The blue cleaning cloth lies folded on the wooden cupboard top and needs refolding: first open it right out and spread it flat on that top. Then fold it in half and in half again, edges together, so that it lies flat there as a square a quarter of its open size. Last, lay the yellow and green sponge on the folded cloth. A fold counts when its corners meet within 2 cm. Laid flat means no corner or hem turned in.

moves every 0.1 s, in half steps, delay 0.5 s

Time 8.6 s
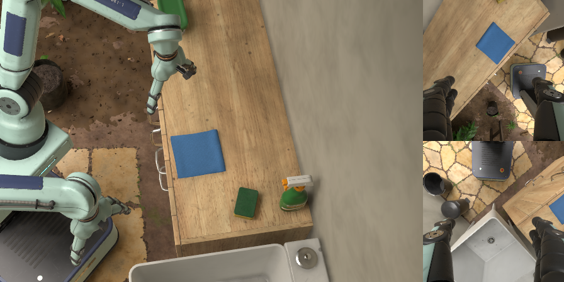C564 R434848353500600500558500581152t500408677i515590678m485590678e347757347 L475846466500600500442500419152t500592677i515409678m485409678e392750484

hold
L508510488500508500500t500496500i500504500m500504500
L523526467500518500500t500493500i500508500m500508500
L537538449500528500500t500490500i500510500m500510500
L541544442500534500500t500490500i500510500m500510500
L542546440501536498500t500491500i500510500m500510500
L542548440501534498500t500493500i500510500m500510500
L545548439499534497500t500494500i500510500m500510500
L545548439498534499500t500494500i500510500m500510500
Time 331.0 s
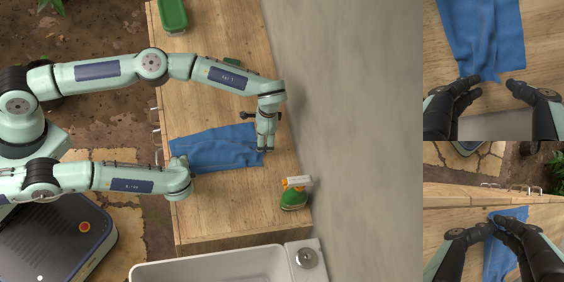C564 R483914426502587550482451586000t500494673i515509676m485508676e397830383 L550907457500600499496501600049t500537677i515465678m485465678e462834475

Lt500498500i500502500m500501500
L501500496i500501500
L500500494t500490498i500507499m500507499
L500500494t500479494i500516496m500516497
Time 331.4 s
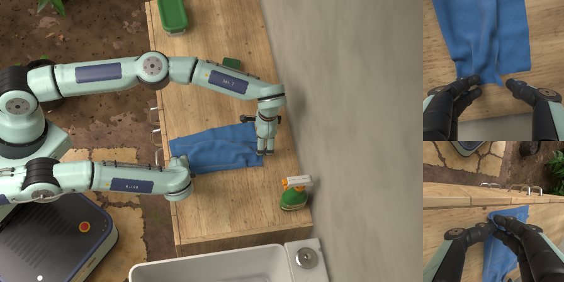C564 R483914426502587550482451586000t500494673i515509676m485508676e397830383 L550914457500600499495501600050t500537677i515464678m485465678e463838474

L500500494t500470489i500524493m500524493
L500500494t500476491i500521494m500521494
L500500492t500488496i500513497m500513497
L500498494t500499502i500504501m500504501
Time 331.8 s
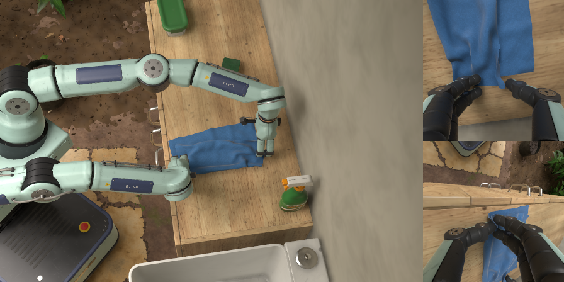C564 R483914426502587550482451586000t500494673i515509676m485508676e397830383 L550915456500600499495501600047t500535677i515465678m485465678e463839473

L500498494t500503504i500501502m500499503
L500500494t500506505i500498502m500496503
L500500494498500499500t500510506i500494504m500493504
L500500494t500512506i500492504m500491504
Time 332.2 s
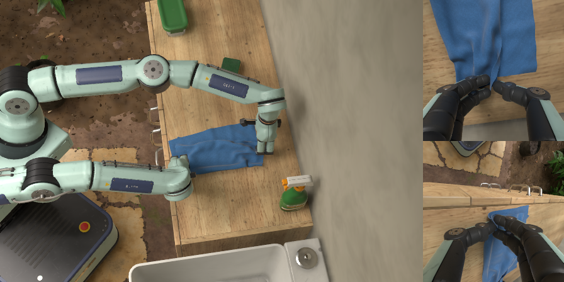C564 R483914426502587550482451586000t500494673i515509676m485508676e397830383 L550915455500600499495501600000t500506667i515488672m485489672e463839472

L500498494t500507504i500495503m500496503
L500500492t500501501i500499501m500499501
L500500494t500493497i500505498m500506498
L500500492t500483493i500513495m500513495
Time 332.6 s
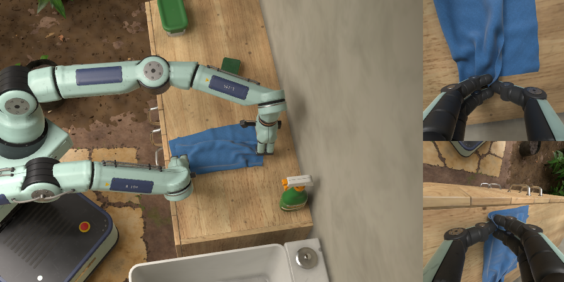C564 R483914426502587550482451586000t500494673i515509676m485508676e397830383 L550915453500600499495501600000t500510672i515488674m485488675e463839471

L499498489497500501500t500476488i500519492m500520492
L499500489t500479489i500517492m500517492
Lt500482490i500517493m500513494
Lm500511495
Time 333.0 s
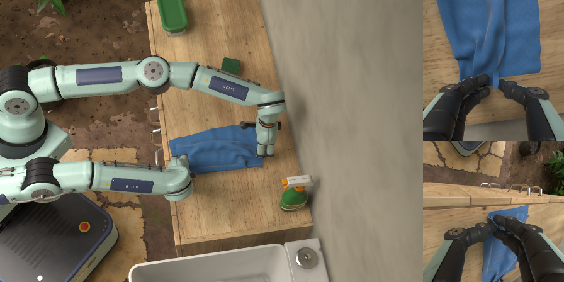C564 R483914426502587550482451585000t500494673i515509676m485508676e397830383 L550915452500600498495502600012t500517676i515483678m485483678e463839471

Lt500483491
Lm500511495
Lt500482491i500517493
L500498500t500482490
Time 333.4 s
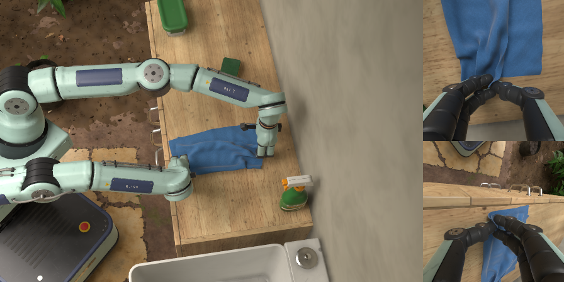C564 R483914426502587550482451586000t500494673i515509676m485508676e397830383 L550915450499600497495503600000t500506672i515490675m485496673e464839469

Li500518492m500512494
Lt500481489i500519492m500513494
L500500500
L500496500
